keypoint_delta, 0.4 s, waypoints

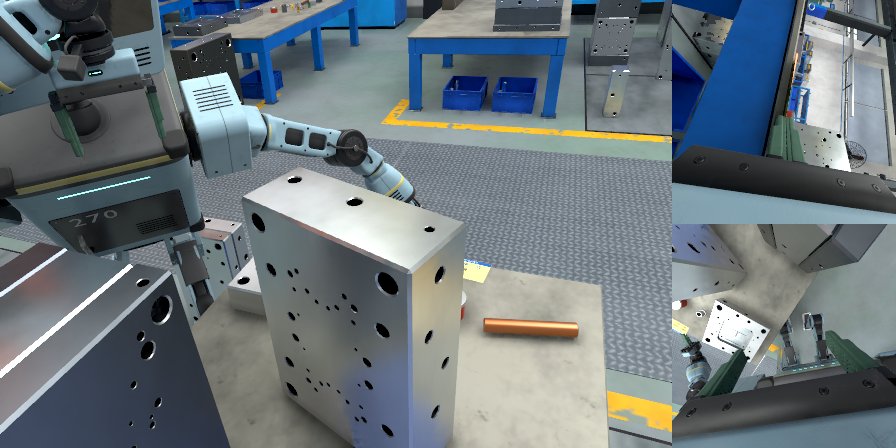R -352 257 698, -2 100 5, -92 0 -38, 110. L 213 761 1022, 29 0 -96, 0 -100 0, 0. Camera 761, -5 53 85, 100 9 0

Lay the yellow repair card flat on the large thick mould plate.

R500500500 L495447491502495500502504500
